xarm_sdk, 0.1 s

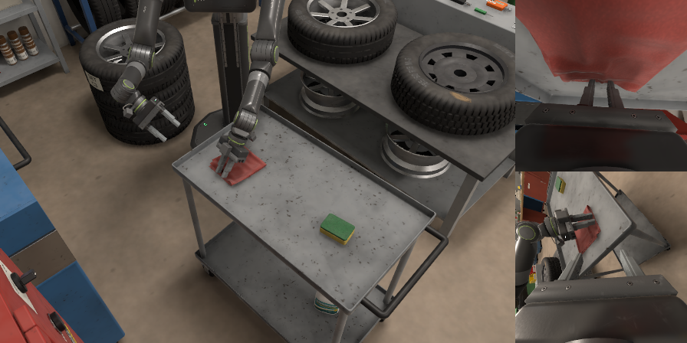R 641 -138 901, 29 73 -62, 27 -68 -68, 70. L 743 53 803, 42 -41 -81, 70 71 1, 22. Camera 1772 280 2001, -65 -6 -76, -6 100 -3
right.set_servo_cartesian([641.4, -138.3, 900.5, -132.1, -23.1, -2.2])
right.set_gripper_position(542)
left.set_servo_cartesian([743.4, 53.4, 802.6, 179.5, 35.9, 134.9])
left.set_gripper_position(171)

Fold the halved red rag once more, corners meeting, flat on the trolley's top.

right.set_servo_cartesian([642.2, -138.3, 900.5, -132.0, -23.0, -2.3])
left.set_servo_cartesian([740.2, 54.2, 796.3, 179.8, 35.1, 135.1])
left.set_gripper_position(149)
